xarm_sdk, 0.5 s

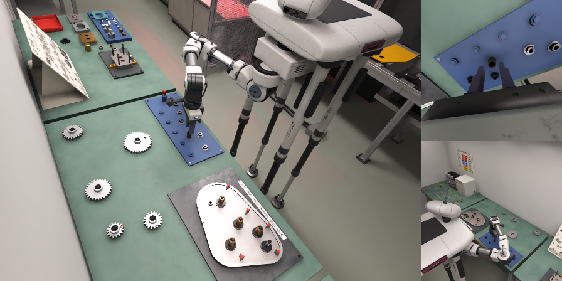R 570 -23 56, 0 0 -100, -22 -98 0, 32. Base. Camera 1008 650 832, -44 -53 -72, -84 53 13
arm.set_servo_cartesian([569.6, -23.0, 56.5, 179.9, 0.1, -12.7])
arm.set_gripper_position(246)
base.move(0.0, 0.0, 0.0)

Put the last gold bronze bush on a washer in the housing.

arm.set_servo_cartesian([569.6, -23.1, 34.5, 179.9, 0.1, -12.7])
base.move(-0.1, -0.2, 0.0)
